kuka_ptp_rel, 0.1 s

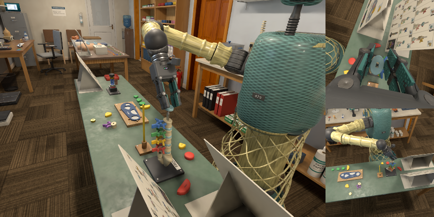R joints 116 50 73 112 120 56 -25, 702 -83 1049, 11 55 -83, 98 -19 0, 32. Torso joints 556. Base. Camera 1103 365 1316, -57 -70 -44, -78 62 3

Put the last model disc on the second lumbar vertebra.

GRIP(22.1)
